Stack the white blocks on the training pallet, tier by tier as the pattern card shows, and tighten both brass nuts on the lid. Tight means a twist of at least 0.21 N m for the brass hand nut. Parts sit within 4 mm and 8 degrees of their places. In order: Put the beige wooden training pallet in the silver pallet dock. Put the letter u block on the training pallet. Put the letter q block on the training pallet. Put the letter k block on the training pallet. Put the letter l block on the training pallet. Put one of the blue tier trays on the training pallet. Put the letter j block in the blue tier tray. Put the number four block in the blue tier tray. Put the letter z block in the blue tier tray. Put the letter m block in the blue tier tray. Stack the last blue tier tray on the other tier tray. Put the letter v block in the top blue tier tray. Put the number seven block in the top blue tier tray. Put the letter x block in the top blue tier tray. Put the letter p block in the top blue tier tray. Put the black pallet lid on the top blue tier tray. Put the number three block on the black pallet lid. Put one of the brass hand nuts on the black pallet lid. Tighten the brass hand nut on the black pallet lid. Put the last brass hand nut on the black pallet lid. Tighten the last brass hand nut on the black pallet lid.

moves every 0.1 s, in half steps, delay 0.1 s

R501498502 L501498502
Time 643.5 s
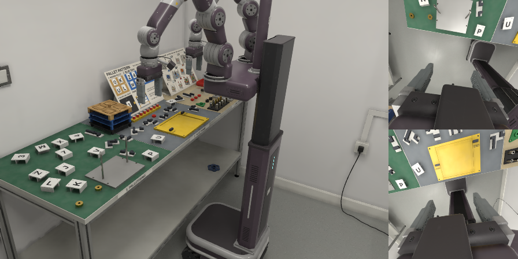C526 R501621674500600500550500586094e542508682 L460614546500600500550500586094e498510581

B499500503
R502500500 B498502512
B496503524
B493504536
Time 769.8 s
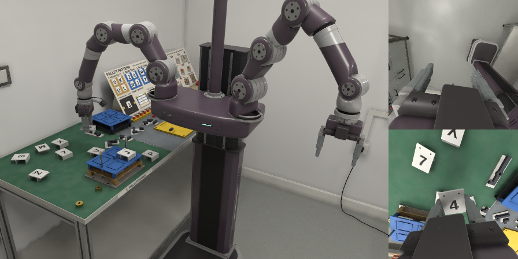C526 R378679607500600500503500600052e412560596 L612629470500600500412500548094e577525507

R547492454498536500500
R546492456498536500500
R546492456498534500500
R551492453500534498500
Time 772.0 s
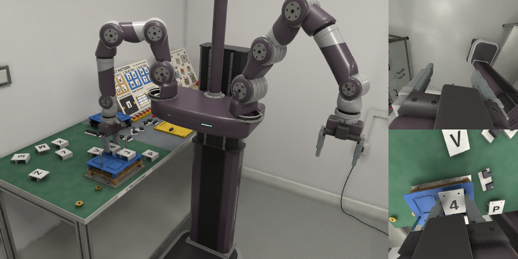C526 R412685574500600500548500587052e421559575 L612629469500600500412500548094e577525507

hold
hold
R500500502
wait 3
R502500500
R504498501
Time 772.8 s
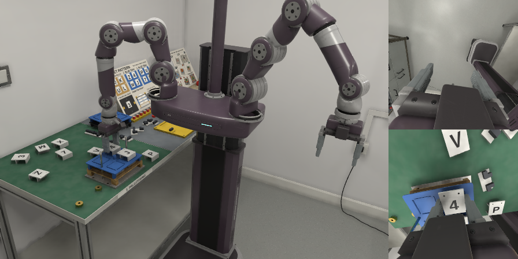C526 R412686574500600500548500587052e421559575 L612629469500600500412500548094e577525507

R502496500
hold
R500500502
hold
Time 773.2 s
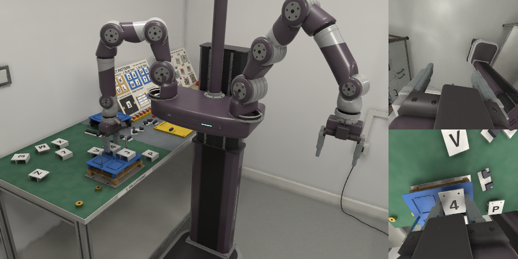C526 R412685574500600500548500587052e421559575 L612629469500600500412500548094e577525507

R500502502
R500502500
R500502500
R500504500
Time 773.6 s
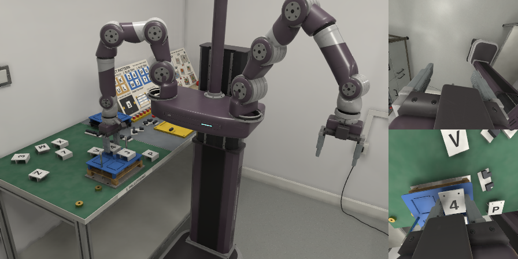C526 R412686575500600500548500587052e421559576 L612629469500600500412500548094e577525507

hold
R500502500
R500500500
hold
hold
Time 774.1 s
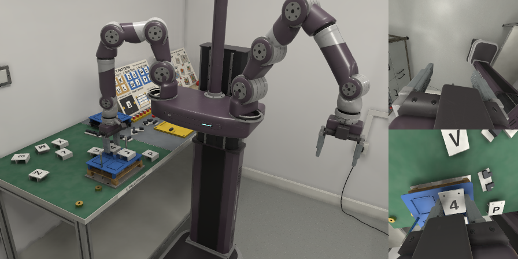C526 R412686575500600500548500587052e421560575 L612629469500600500412500548094e577525507

hold
R500500502
hold
R500500502500500500515
R500500500500500500510
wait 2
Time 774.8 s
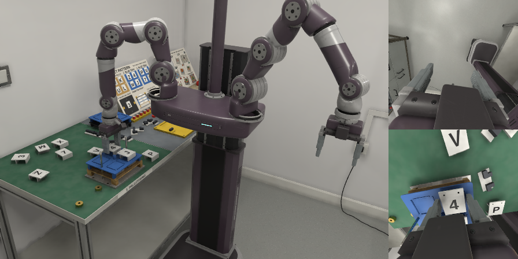C526 R412686575500600500548500587062e422560576 L612629469500600500412500548094e577525507

R500496502
R500492502
R500484500
R500474500
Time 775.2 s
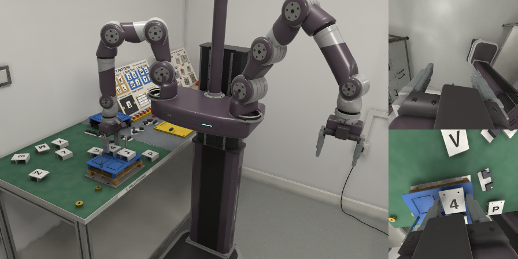C526 R412685575500600500548500587062e422559576 L612629469500600500412500548094e577525507

R500464500
R500458502
R500456502e526462504
R500462502
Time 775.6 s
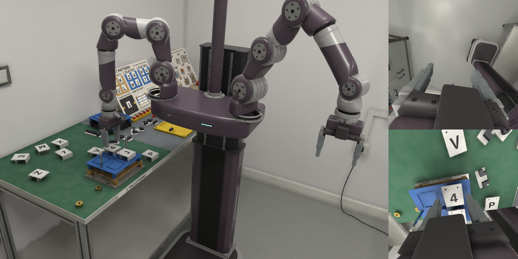C526 R412677575500600500548500587062e423552576 L612629469500600500412500548094e577525507

R500470502
R500480500
R500490500
hold
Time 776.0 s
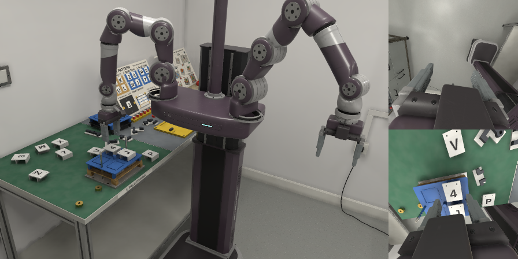C526 R412671575500600500548500587062e428546576 L612629469500600500412500548094e577525507

hold
hold
R488500497500500500506
R476502490
R457504481
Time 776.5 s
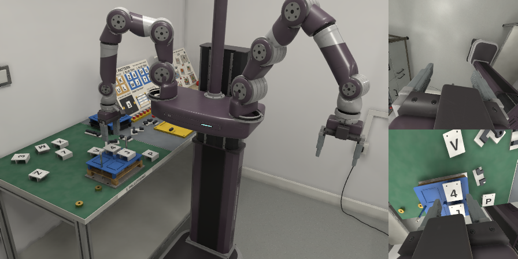C526 R411671574500600500548500587064e428546576 L612629469500600500412500548094e577525507

R437508474
R420510467500498500500
R409510461500496500500
R405510458498494500500
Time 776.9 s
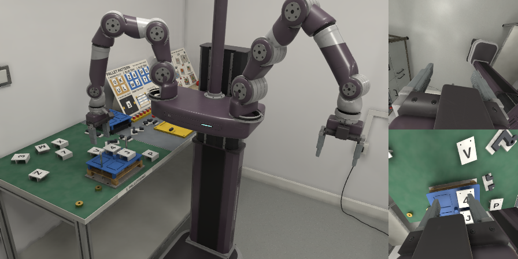C526 R399673569500600500548500588068e422550573 L612629469500600500412500548094e577525507

R403510459498492501500
R403510459500490502500
R405508460500490502500
R405508460498492501500
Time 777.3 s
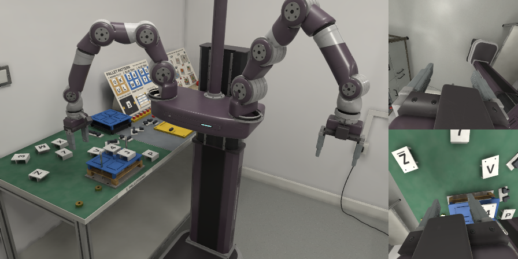C526 R376676559501600500542499591068e410560567 L612629469500600500412500548094e577525507

R405510460498492501500
R407512460500492502500
R409516461499492504500
R417534462499492504500
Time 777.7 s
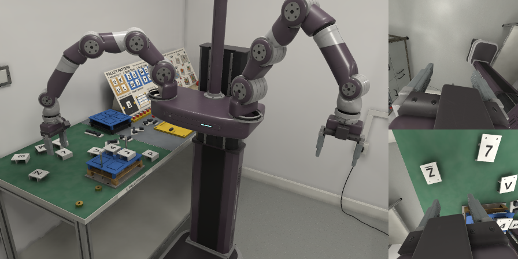C526 R358678552502600500537499593068e403569563 L612629469500600500412500548094e577525507

R430554468
R452564478
R470564486
R485556494
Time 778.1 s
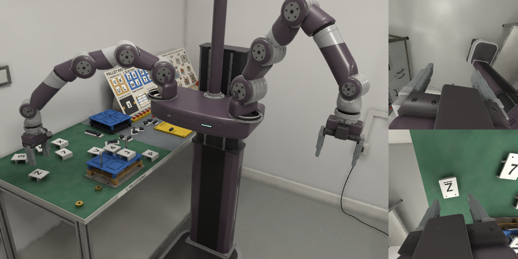C526 R343688545501600500534499594068e395588560 L612629469500600500412500548094e577525507

R494546499
R498538501
R498532501
R500528502
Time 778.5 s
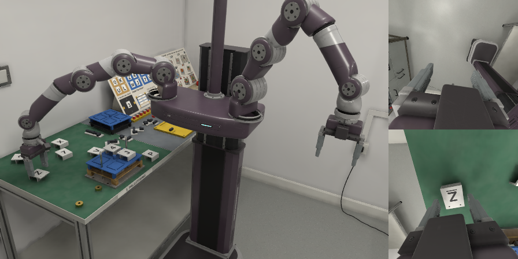C526 R341699544501600500534500594068e394600559 L612629469500600500412500548094e577525507

R500524502
R500516502
R500510502
hold
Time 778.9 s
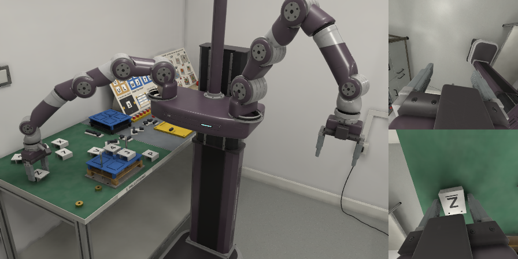C526 R340704544500600500534500594068e394607559 L612629469500600500412500548094e577525507

hold
hold
R502498500
R502498500500500500460
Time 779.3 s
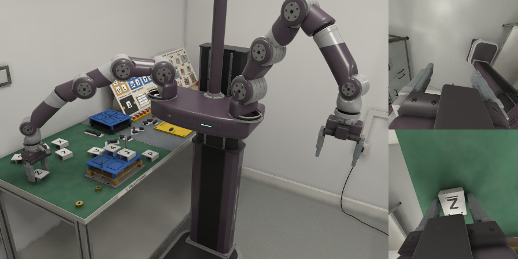C526 R340705544500600500534500594068e394607559 L612629469500600500412500548094e577525507

R502498500500500500460
R502498500500500500460
R501498502500500500490
R500498502500500500490
R500498502500500500490
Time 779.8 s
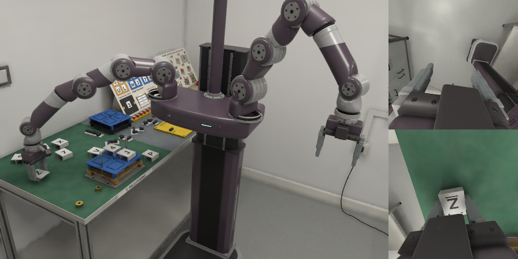C526 R340705544500600500534500594052e394607559 L612629469500600500412500548094e577525507

hold
R502498500
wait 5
R501496502
hold
hold
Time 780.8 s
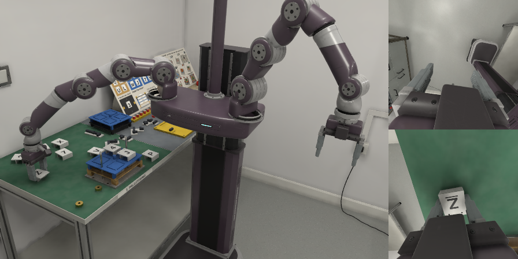C526 R340705544500600500534500594052e394606559 L612629469500600500412500548094e577525507

hold
R502496500
R502494500
R501488502
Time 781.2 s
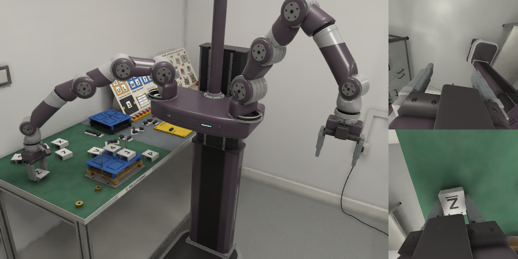C526 R340704544500600500534500594052e394606559 L612629469500600500412500548094e577525507

R501484502
R501476502
R502468500
R502454500500494500500
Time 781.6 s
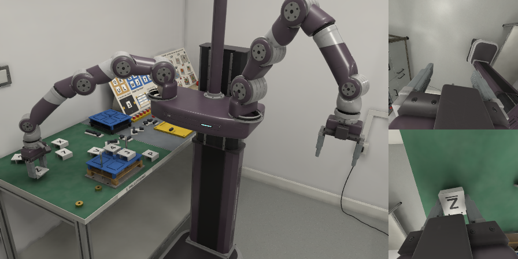C526 R340701544500600500534500594052e394603559 L612629469500600500412500548094e577525507

R503444503500488500500
R507446504500478498500
R512454503500470498500
R512462503500466498500
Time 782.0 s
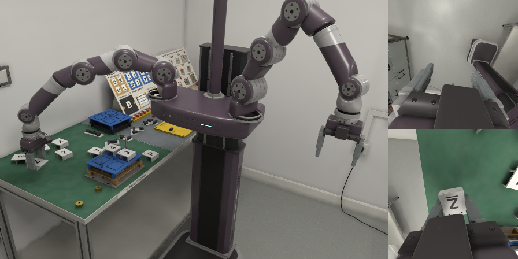C526 R341689544500600500519500598052e395590559 L612629469500600500412500548094e577525507

R514470503500464498500
R515478506498464500500
R515482506498464500500
R515482506500464500500
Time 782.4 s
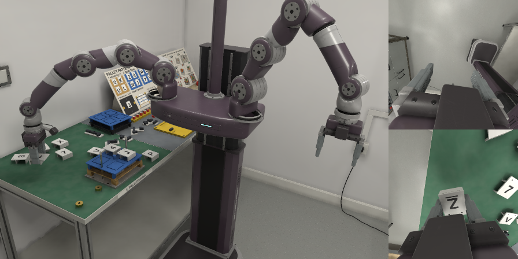C526 R344684545500600499496501600052e396585560 L612629469500600500412500548094e577525507

R519482505502464499500
R519482505500464500500
R517486504500466500500
R519488505500466500500
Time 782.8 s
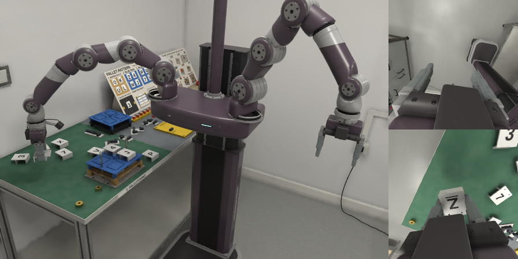C526 R347681546500600499469500595052e398579560 L612629469500600500412500548094e577525507

R521488505500464500500
R521488505500464498500
R521488505500464498500
R521490505500464500500
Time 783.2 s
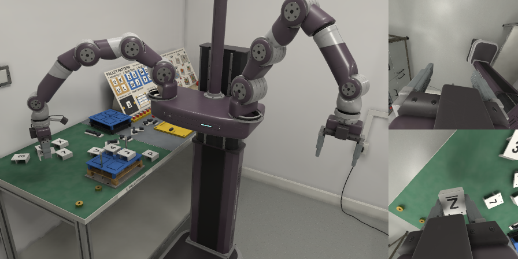C526 R352679547500600500442500581052e400573561 L612629469500600500412500548094e577525507

R521490505500466500500
R521492505500466500500
R521492505500464500500
R521492505500464500500
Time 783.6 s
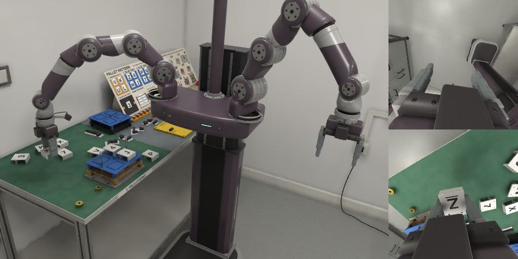C526 R356677547500600500425500566052e402570561 L612629469500600500412500548094e577525507

R523494506500464498500
R521494505500464498500
R521494505500466500500
R523496506500466500500
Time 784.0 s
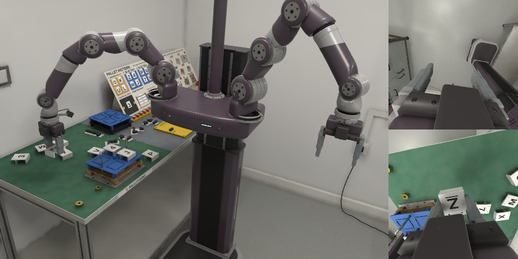C526 R360676548500600500410500543052e404567561 L612629469500600500412500548094e577525507

R521494505500464500500
R521494505500464500500
R521494505500464500500
R521494507500464500500
